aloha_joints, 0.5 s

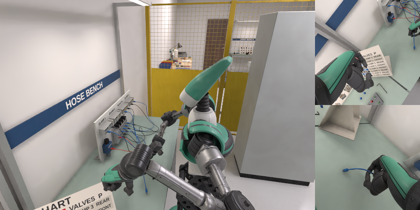R joints 53 26 -85 121 24 -72 72, 322 101 72, -10 19 -98, 90 44 -1, 0, tips 17 41 106, 20 49 107, 7 45 63, -10 43 56, -22 42 51. L joints 113 114 -75 111 -69 90 158, 290 480 381, 0 0 -100, -90 43 0, 10, tips 18 -29 106, 18 -65 107, 6 -43 74, -10 -40 65, -21 -39 59. Torso joints 339. Base. Camera 85 887 886, 18 -90 -40, -98 -19 -1
[1.972, 1.984, -1.309, 1.943, -1.205, 1.579, 2.756, 0.11, 0.018, -0.029, 0.106, 0.018, -0.065, 0.107, 0.006, -0.043, 0.074, -0.010, -0.040, 0.065, -0.021, -0.039, 0.059, 0.924, 0.455, -1.478, 2.115, 0.413, -1.258, 1.259, 0.00, 0.017, 0.041, 0.106, 0.020, 0.049, 0.107, 0.007, 0.045, 0.063, -0.010, 0.043, 0.056, -0.022, 0.042, 0.051, 0.339, 0.000, 0.000, 0.000]

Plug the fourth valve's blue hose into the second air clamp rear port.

[1.972, 1.984, -1.309, 1.942, -1.205, 1.579, 2.755, 0.11, 0.017, -0.028, 0.106, 0.017, -0.066, 0.107, 0.006, -0.043, 0.074, -0.010, -0.040, 0.065, -0.021, -0.039, 0.059, 0.841, 0.414, -1.556, 1.964, 0.265, -1.138, 1.310, 0.00, 0.021, 0.061, 0.092, 0.025, 0.031, 0.092, 0.007, 0.045, 0.063, -0.010, 0.042, 0.056, -0.021, 0.041, 0.051, 0.339, 0.000, 0.000, 0.000]
